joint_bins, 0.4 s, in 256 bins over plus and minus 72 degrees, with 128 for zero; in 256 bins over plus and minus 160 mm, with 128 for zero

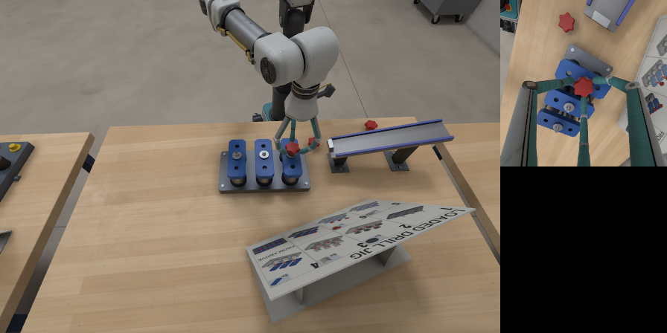R joints 85 35 -83 50 -96 90 -149, 695 -276 140, 0 1 -100, 96 -28 0, 43, tips 0 -28 199, 24 13 200, -24 15 200. Torso joints 428. Base. Camera 1067 -494 679, -53 12 -84, 26 96 -3

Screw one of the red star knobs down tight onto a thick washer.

127 128 130 128 127 128 218 34 128 145 123 107 116 121 149 115 120 128 128 128 128
